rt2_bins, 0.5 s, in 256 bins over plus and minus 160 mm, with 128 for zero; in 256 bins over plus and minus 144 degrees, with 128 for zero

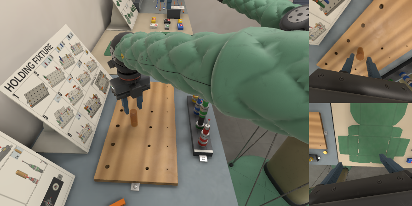R 528 -612 273, 0 0 -100, 0 -100 0, 110. L 766 -120 86, 0 0 -100, -95 -31 0, 37. Base. Camera 798 336 516, -17 -72 -67, -98 22 1

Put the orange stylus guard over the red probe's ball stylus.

0 128 128 128 128 128 128 0 128 127 110 128 128 128 169 128 128 128
